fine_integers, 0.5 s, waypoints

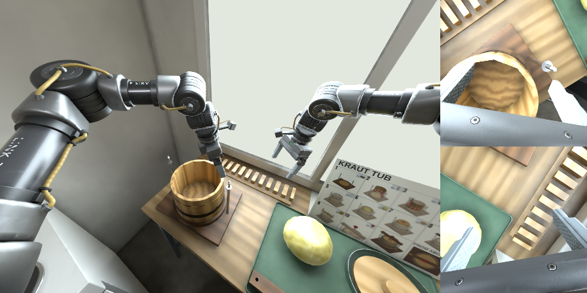R 577 -202 257, -7 24 -97, 95 30 1, 106. L 535 48 285, 7 -24 -97, -96 -29 0, 106. Base. Camera 136 7 682, 78 7 -62, 9 -100 0
57716,-20207,25659,-17356,-23601,-2324,10566,53516,4770,28544,23892,-17700,2996,10627,0,0,0

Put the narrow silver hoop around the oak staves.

57563,-25042,28659,-17756,-23519,-2157,10566,55142,-1908,26544,23686,-18158,2846,10627,1,0,3
